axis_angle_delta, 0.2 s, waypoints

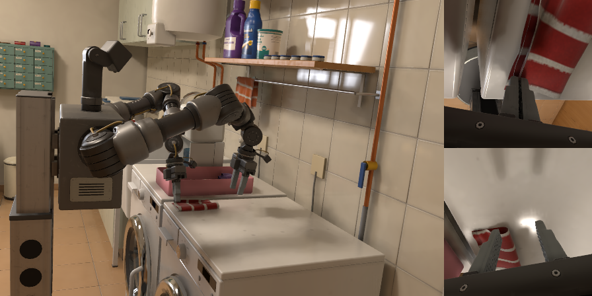R 571 -9 944, -14 9 -99, 10 -99 -11, 50. L 379 107 873, 3 -34 -94, 10 -94 34, 2. Base. Camera -46 -1429 1375, 35 92 -18, 94 -34 8

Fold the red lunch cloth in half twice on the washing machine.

right position: 0.0 0.0 0.0; rotation: 0.18 -0.98 -0.07 0.9
left position: -0.1 1.0 0.2; rotation: 0.99 0.12 0.00 6.3; gripper: 2.9
base: 0.0 0.0 0.0
